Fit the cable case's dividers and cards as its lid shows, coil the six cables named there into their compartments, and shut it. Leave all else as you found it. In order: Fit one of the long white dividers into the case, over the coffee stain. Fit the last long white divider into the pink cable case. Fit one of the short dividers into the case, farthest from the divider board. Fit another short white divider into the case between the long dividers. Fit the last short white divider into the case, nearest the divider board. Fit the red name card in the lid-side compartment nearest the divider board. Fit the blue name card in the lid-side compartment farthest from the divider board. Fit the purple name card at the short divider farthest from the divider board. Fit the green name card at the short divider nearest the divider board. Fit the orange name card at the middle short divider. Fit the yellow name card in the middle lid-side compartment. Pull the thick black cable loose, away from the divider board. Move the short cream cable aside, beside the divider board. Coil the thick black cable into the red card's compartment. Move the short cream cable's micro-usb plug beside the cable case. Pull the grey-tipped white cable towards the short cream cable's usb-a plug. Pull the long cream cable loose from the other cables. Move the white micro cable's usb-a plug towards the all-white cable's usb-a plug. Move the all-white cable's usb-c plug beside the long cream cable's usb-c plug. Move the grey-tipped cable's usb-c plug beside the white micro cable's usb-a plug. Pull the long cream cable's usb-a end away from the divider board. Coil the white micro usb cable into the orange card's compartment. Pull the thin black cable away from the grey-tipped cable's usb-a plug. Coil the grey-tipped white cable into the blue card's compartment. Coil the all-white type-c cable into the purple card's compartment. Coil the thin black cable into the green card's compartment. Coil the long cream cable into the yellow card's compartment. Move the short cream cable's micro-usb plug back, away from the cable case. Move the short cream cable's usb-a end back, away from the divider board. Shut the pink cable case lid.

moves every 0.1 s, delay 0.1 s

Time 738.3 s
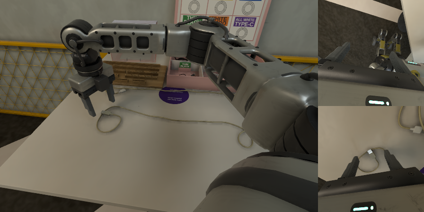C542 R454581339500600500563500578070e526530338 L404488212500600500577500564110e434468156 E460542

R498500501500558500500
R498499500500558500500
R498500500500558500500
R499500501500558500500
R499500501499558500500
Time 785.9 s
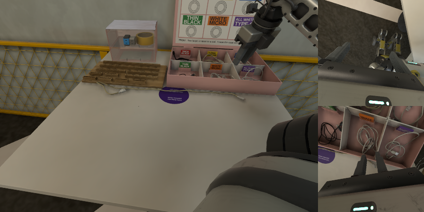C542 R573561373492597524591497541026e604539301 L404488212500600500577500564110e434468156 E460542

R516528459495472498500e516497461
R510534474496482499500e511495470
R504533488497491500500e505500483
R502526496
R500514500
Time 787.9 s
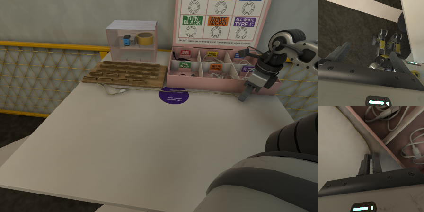C542 R576588358487598512565500576009e611541285 L404488212500600500577500564110e434468155 E460542

R498491497500503500500
R495484493499509501500e500503498
R488488482497521503500e501505492
R481497473495534504500e503506485
R475502470494541505500e502505487
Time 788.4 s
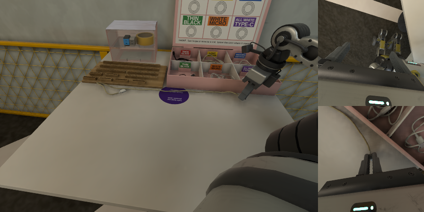C542 R573584353487598512580503560009e611542283 L404488212500600500577500564110e434468155 E460542

R471503473494544506500e501505491
R467503477493545506500e500503499
R464504482493545506500e498499509
R462504488494544506500e496497517
R463505493494542505500e495495523
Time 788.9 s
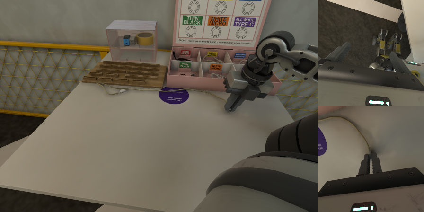C542 R556585340487598512598515484009e611543281 L404488212500600500577500564110e434468156 E460542

R470504498495534504500e494496523
R478503500496525504510e495494518
R488501501498514502509e498496510
R496500500
hold
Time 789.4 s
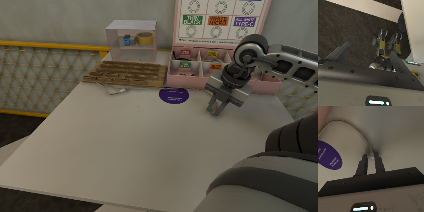C542 R544586340487598512579517441018e609541290 L404488211500600500577500564110e434468156 E460542

R500498500
R500491500
R500482500
R500474500
R500470500
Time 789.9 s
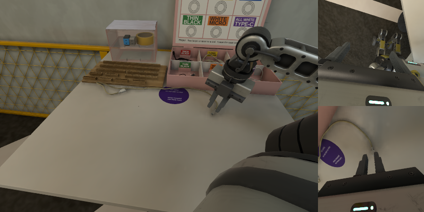C542 R544581339487598512579517441018e609540291 L404488212500600500577500564110e434468156 E460542

R501475500
R500483500
R500491500
hold
hold
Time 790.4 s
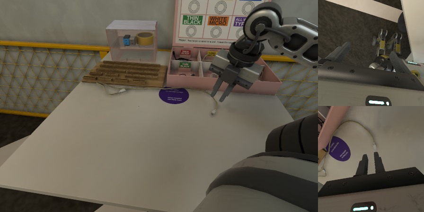C542 R544571339487598512579517441018e608539294 L404488212500600500577500564110e434468156 E460542

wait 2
R486497505500501500506
R471494510499503499500
R456491515497505498500
R448491518497507498500
R442493519497508498500
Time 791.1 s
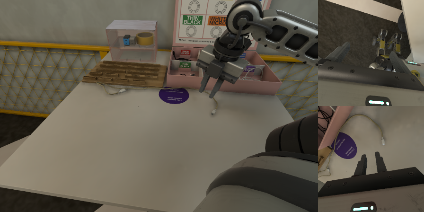C542 R533569343489599510577515438024e602533306 L404488212500600500577500564110e434468156 E460542

R440495518497508498500e450471546
R439498517498507498500e445472540
R440498517498507498500e443476533
R440500517498507499500e440481527
R439500517498507499500
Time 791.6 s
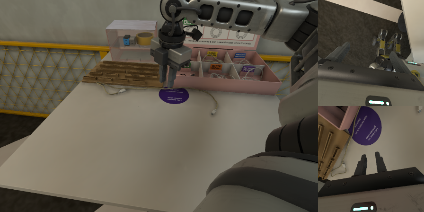C542 R502567353495600506568508427024e574519330 L404488212500600500577500564110e434468156 E460542

R439500517498507499500
R439500517498507499500
R439500517498508499500
R441502516498507499500
R453513513499505499500
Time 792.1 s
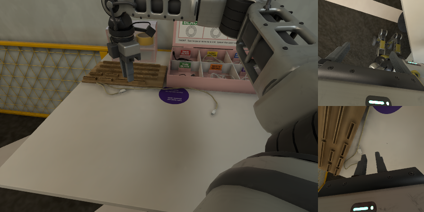C542 R470567362498600502557502418024e539514337 L404488212500600500577500564110e434468155 E460542

R469525510500504499500
R485529506
R495526503
R501515502
hold
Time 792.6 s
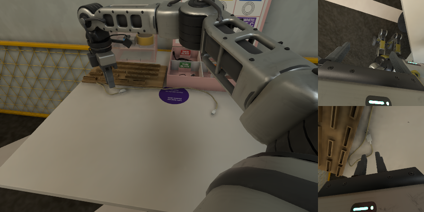C542 R455578366500600501552500414024e520520336 L404488212500600500577500564110e434468155 E460542

hold
hold
R503506500499499500500
R506513500499497500500
R507516501499497500500
